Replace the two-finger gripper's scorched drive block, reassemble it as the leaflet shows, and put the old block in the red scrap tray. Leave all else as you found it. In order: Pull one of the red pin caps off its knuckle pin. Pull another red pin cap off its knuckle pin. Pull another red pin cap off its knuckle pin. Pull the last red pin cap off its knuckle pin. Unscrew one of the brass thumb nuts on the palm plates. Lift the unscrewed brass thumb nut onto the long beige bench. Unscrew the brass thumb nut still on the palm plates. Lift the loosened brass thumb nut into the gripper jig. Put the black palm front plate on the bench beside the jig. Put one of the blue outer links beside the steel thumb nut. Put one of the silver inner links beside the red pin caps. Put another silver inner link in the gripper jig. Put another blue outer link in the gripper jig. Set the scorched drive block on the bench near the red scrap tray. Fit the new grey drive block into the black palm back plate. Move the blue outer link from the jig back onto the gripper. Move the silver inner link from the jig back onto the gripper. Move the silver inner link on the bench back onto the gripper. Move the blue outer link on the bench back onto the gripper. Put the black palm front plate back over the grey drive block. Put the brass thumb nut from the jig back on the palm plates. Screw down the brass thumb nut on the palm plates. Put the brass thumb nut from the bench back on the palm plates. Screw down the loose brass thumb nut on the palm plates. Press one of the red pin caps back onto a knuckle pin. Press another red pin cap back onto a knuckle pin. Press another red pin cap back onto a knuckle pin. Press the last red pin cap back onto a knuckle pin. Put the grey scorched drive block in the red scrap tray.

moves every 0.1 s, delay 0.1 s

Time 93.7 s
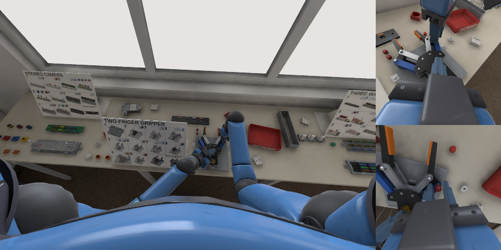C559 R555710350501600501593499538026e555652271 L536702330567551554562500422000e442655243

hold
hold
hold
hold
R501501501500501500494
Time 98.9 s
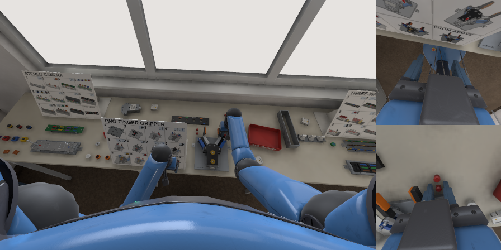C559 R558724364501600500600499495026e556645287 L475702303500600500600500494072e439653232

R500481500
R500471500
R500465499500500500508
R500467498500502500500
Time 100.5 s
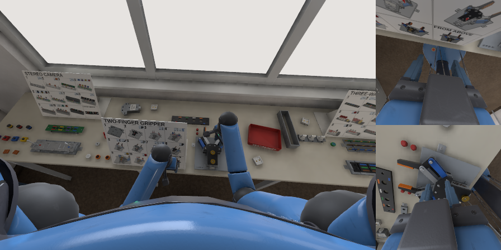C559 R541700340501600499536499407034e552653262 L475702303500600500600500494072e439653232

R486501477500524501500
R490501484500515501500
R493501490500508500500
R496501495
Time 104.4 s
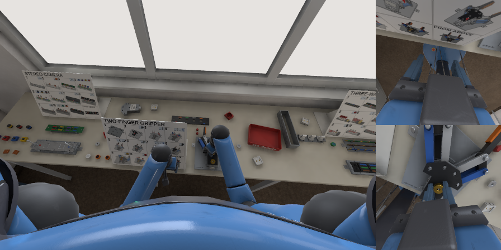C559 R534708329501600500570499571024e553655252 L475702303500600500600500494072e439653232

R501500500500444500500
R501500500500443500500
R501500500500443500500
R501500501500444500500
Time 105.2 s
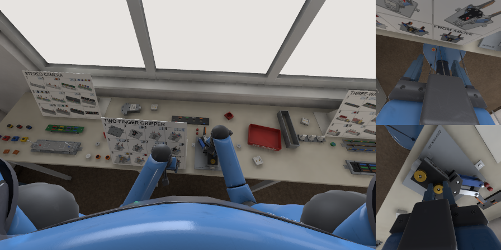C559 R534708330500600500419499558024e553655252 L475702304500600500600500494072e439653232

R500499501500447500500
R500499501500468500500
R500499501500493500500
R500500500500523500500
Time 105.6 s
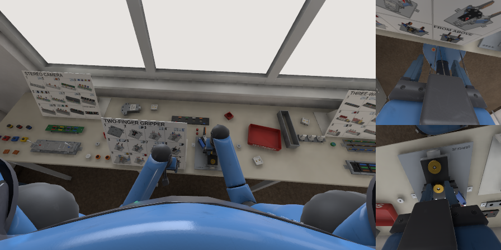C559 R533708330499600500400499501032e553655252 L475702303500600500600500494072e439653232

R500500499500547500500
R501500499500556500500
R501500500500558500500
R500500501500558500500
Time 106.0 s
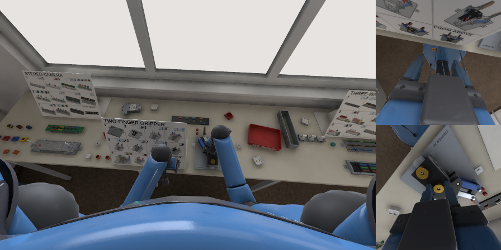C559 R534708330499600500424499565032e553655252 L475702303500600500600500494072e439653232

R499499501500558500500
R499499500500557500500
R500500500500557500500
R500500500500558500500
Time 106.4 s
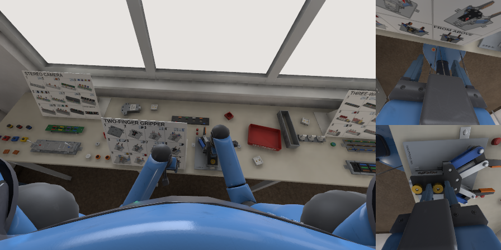C559 R534708330500600501502499600032e553655252 L475702303500600500600500494072e439653232

R500500500500558500500
R500500499500558500500
R500500499500558500500
R500499500500557500500
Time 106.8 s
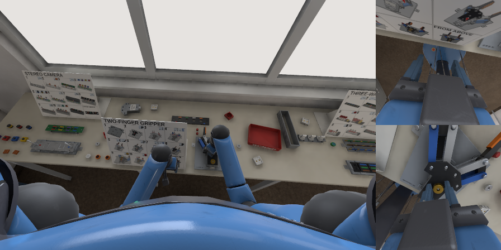C559 R535708329501600501579499561032e553655252 L475702303500600500600500494072e439653232

R500499500500557500500
R500499500500558500500
R500500500500558500500
R500500500500558500500
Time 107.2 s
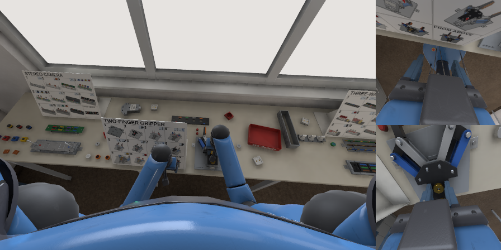C559 R534707329501600500597499478032e553655252 L475702303500600500600500494072e439653232

R501500500500558500500
R501500500500557500500
R500500500500557500500
R499500500501557500500
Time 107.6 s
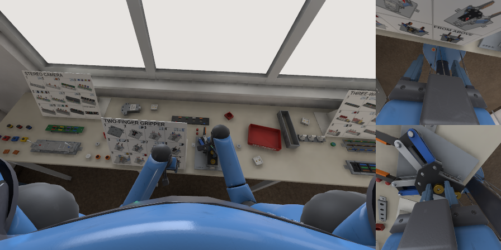C559 R534708329501600499545499411032e553655252 L475702303500600500600500494072e439653232

R499500500501558500500
R500500500500558500500
R500499500500558500500
R500499500500557500500
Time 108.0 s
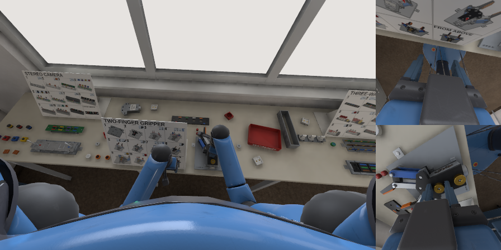C559 R533708329500600499459499409032e553655252 L475702303500600500600500494072e439653232

R500500499500553500486
R500500500500533500500
hold
R500500500500502500500
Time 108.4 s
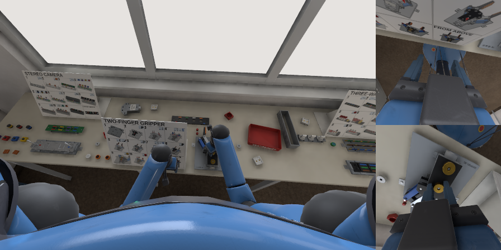C559 R533708330499600499413499450024e553655252 L475702303500600500600500494072e439653232

hold
hold
R500500501501499500492
hold
hold
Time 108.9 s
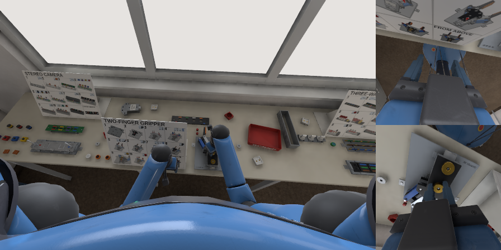C559 R533708330499600499413499450024e553655252 L475702304500600500600500494072e439653232

R500500500500476500500
R500500500500451500500
R500500500500443500500
R500500500500443500500
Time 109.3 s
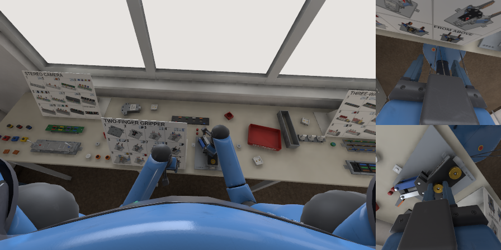C559 R533708329500600499446499416024e553655252 L475702303500600500600500494072e439653232

R500500500500442500500
R500500500500442500500
R500500500500443500500
R500500500500442500500
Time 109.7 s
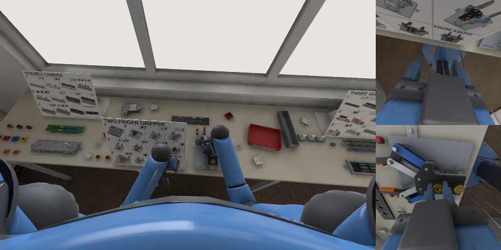C559 R533708329500600499531499405024e553655252 L475702304500600500600500494072e439653232

R500499500500442500500
R500499501500443500500
R500500501500442500500
R500500501500442500500
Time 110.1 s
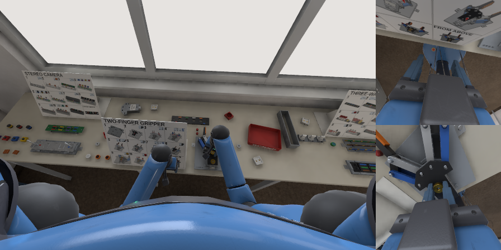C559 R534708328501600500593499464024e553655252 L475702303500600500600500494072e439653232

R500500502500443500500
R500500502500442500500
R500500502500442500500
R499500502500442500500
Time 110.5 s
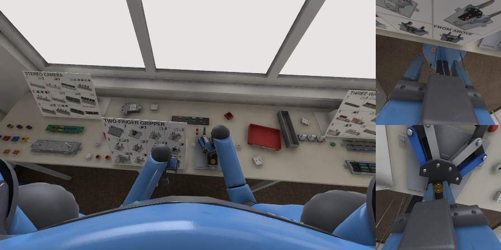C559 R535708329501600500587499549024e553655252 L475701304500600500600500494072e439653233

R499500502500443500500
R499500502500443500500
R499500502500442500500
R499500501500442500500
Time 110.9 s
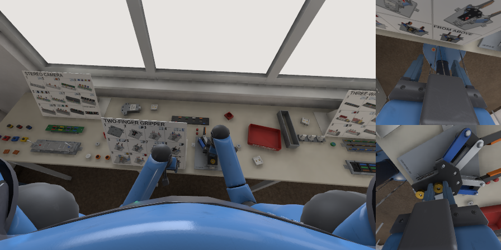C559 R534707330500600501517499599024e553655252 L475701304500600500600500494072e439653232

R499500501500442500500
R500500500500442500500
R500500500500443500500
R500501500500443500514
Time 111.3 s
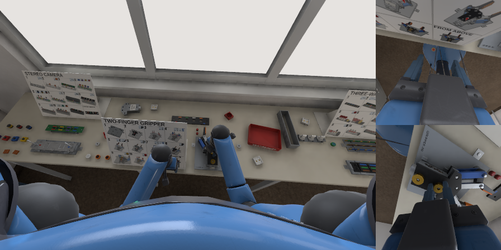C559 R534707330500600501434499575024e553655252 L475702303500600500600500494072e439653232

R500501500500442500508
R500500500500446500500
R500500500500467500500
R500500500500493500500
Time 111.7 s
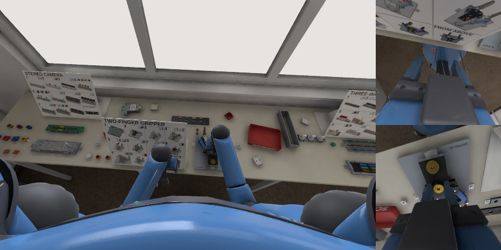C559 R534707330499600500400499505032e553655252 L475702303500600500600500494072e439653232

R499500500500523500500
R499500499500547500500
R500500499500556500500
R500500500500557500500
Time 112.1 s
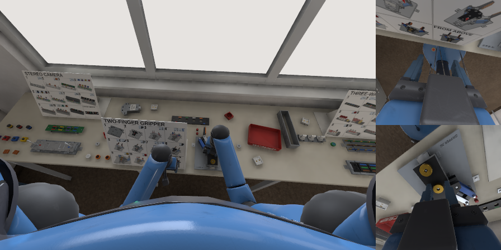C559 R534708330499600500412499547032e553655252 L475702303500600500600500494072e439653232

R500499500500558500500
R500499500500558500500
R500500500500557500500
R500500500500557500500
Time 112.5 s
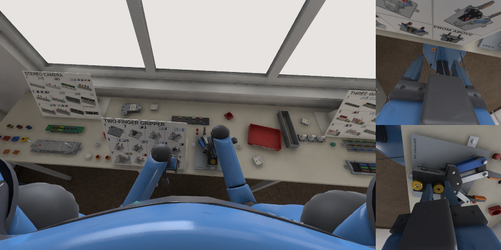C559 R534707330500600501480499598032e553655252 L475702303500600500600500494072e439653232

R500499499500558500500
R500499499500558500500
R500500500500557500500
R500500501500557500500
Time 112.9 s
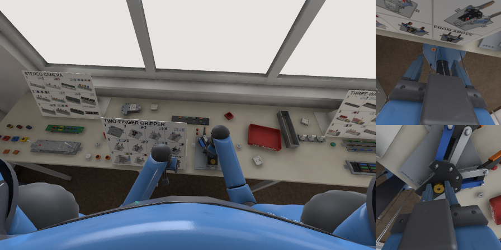C559 R534707329501600501563499577032e553655252 L475702303500600500600500494072e439653232

R500500501500558500500
R500500501500558500500
R500500500500557501500
R500500499500558501500
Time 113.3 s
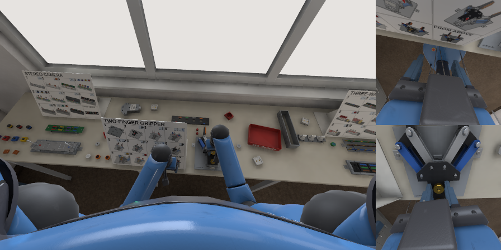C559 R534707329501600500600499500032e553655252 L475702303500600500600500494072e439653232

R500500499500558500500
R500499500500558500500
R500500500500557500500
R501500501500557500500
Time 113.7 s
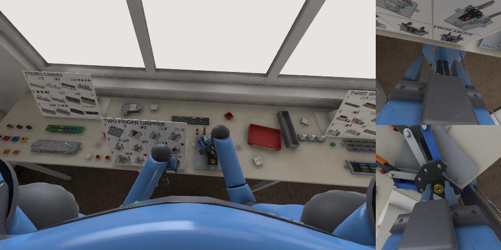C559 R534707329500600500563499422032e553655252 L475702303500600500600500494072e439653232

R500500501500558500500
R500500500500558500500
R500499499500557500500
R500499498500557500500
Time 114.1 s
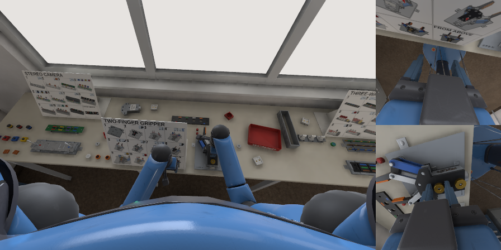C559 R533708329500600499480499402032e553655252 L475702303500600500600500494072e439653232

R500499499500558500500
R499500500500554500486
R499500500500533500500
R500500500500511500500
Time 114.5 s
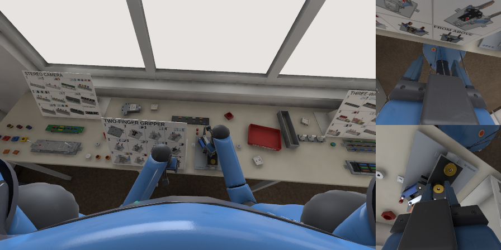C559 R533707329499600499415499447032e553655252 L475702303500600500600500494072e439653232

R500500500
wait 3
R500500500500500500492
hold
hold
R500500500500475500500
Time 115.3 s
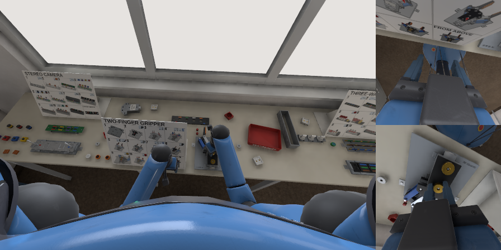C559 R533707329499600499413499450024e553655252 L475702303500600500600500494072e439653232

R500500500500451500500
R500500500500443500500
R500500500500443500500
R500500500500443500500
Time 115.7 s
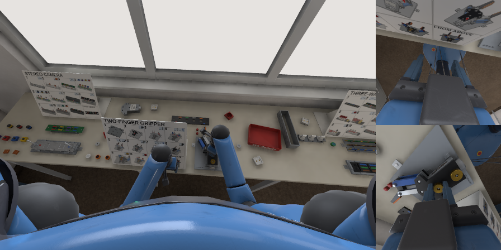C559 R533707329500600499456499410024e553655252 L475702303500600500600500494072e439653232

R500500500500442500500
R500499500500442500500
R500499500500442500500
R500499500500443500500
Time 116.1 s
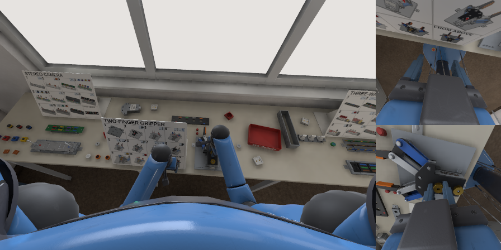C559 R534707329501600499541499409024e553655252 L475702303500600500600500494072e439653232

R499499500500443500500
R499499500500442500500
R499499500500442500500
R499499501500442500500
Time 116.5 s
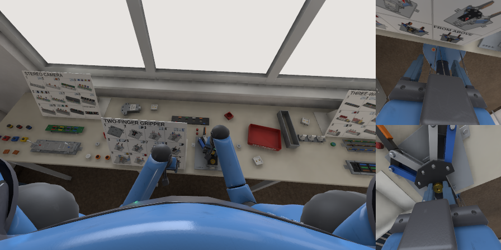C559 R534707328501600500597499474024e553655252 L475702303500600500600500494072e439653232

R499500501500442500500
R500500500500443500500
R500500500500443500500
R500500500500443500500
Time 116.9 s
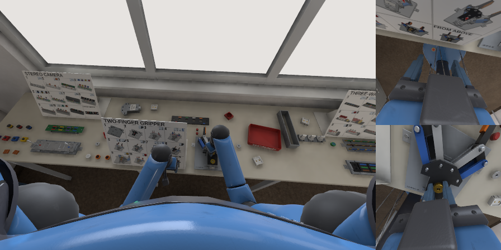C559 R534707329501600501581499559024e553655252 L475701304500600500600500494072e439653232

R500500500500442500500
R499500501500442500500
R499499501500442500500
R499499501500442500500
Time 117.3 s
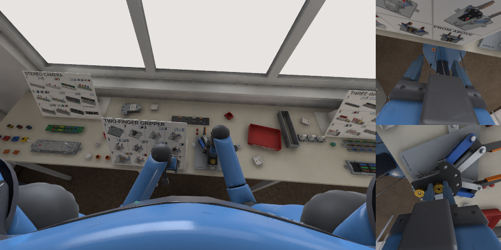C559 R534707330500600501506499600024e553655252 L475702304500600500600500494072e439653232

R499499500500443500500
R500499500500443500500
R500500500500442500514
R500499500500442500508
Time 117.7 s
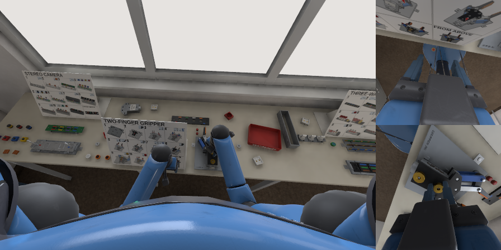C559 R534707330499600500427499568024e553655252 L475702303500600500600500494072e439653232

R500499500500446500500
R500499500500467500500
R500499500500493500500
R500500500500523500500
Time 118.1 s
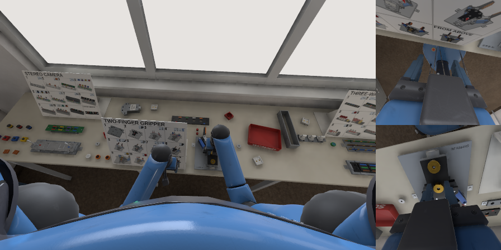C559 R534707330499600500400499502032e553655252 L475702303500600500600500494072e439653232

R500500500500547500500
R500500500500556500500
R500500500500557500500
R500500500500558500500
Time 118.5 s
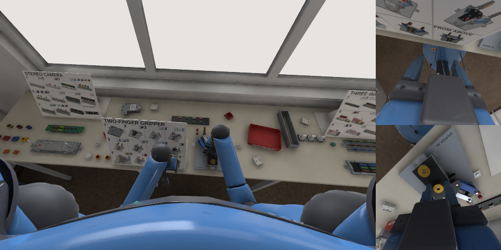C559 R534707330499600501417499556032e553655252 L475702303500600500600500494072e439653232

R500500500500558500500
R500500500500558500500
R500500499500558500500
R500499499500557500500
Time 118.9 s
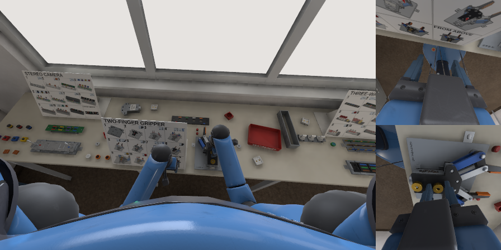C559 R534707330500600501492499600032e553655252 L475702303500600500600500494072e439653232

R500499500500557500500
R500500500500557500500
R500501500500558500500
R500500500500558500500
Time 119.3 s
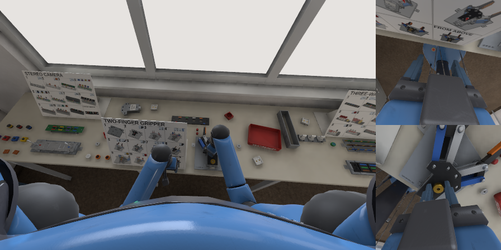C559 R534707329501600501571499570032e553655252 L475702303500600500600500494072e439653232

R499499500500558501500
R499499500500557501500
R500500500500558500500
R500500499500558500500
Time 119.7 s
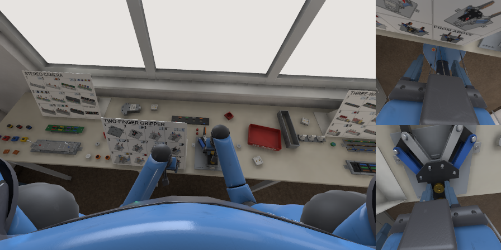C559 R534707329501600500599499489032e553655252 L475702303500600500600500494072e439653232

R499500499500557500500
R500500500500557500500
R500499500500558500500
R500499500500558500500
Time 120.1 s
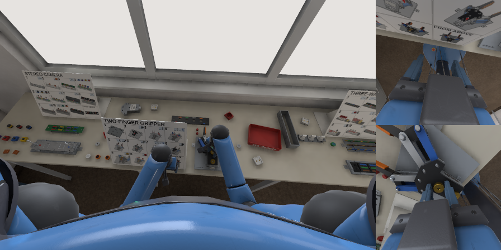C559 R533707329501600499554499416032e553655252 L475702303500600500600500494072e439653232

R500500500500557500500
R501500500500557500500
R501500500500558500500
R500500500500558500500
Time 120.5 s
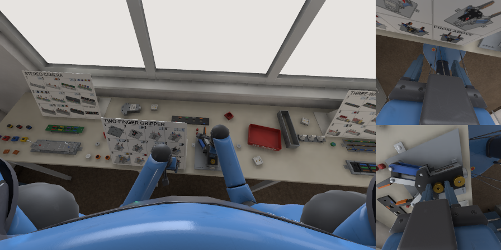C559 R533707329500600499469499405032e553655252 L475702303500600500600500494072e439653232

R499499500501554500485
R499499500501533500500
R500500500500511500500
R500501500
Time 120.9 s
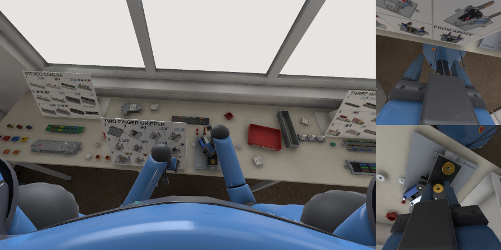C559 R533707329499600500414499449032e553655252 L475702303500600500600500494072e439653232

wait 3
R500500500500500500492
hold
hold
R500500500500475500500
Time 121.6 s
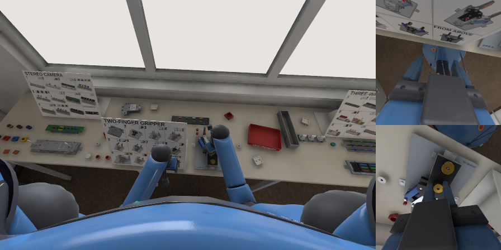C559 R533707329499600500413499451024e553655252 L475702303500600500600500494072e439653232

R500500500500451500500
R501500500500443500500
R501500500500442500500
R501500500500443500500
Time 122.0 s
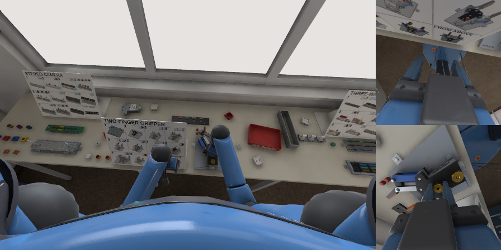C559 R533707329500600499466499406024e553655252 L475702304500600500600500494072e439653232

R501500500500442500500
R501500500500442500500
R501500500500443500500
R501500501500443500500
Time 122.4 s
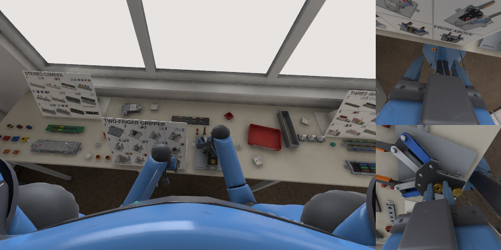C559 R534707328500600499551499414024e553655252 L475702304500600500600500494072e439653232

R501500501500442500500
R501501501500442500500
R500501501500443500500
R500501501500443500500
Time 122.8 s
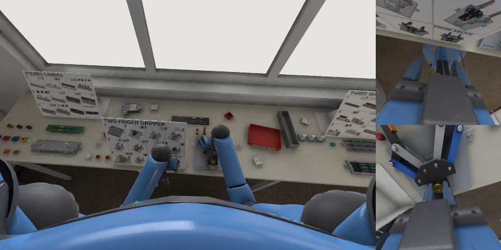C559 R534707329501600500599499485024e553655252 L475702304500600500600500494072e439653233

R500501501500442500500
R500501501500442500500
R500501501500442500500
R500501501500442500500
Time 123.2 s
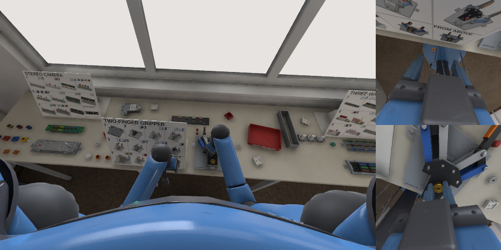C559 R535707329501600500574499567024e553655252 L475702304500600500600500494072e439653232

R500501502500442500500
R500501501500442500500
R499501501500443500500
R499501501500443500500
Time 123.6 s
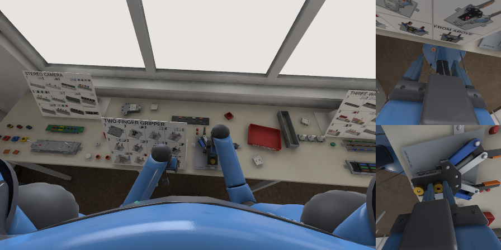C559 R534707330500600501495499600024e553655252 L475702304500600500600500494072e439653233

R499501501500442501500
R499501500500442500500
R499501500500442500514
R499501500500442500508
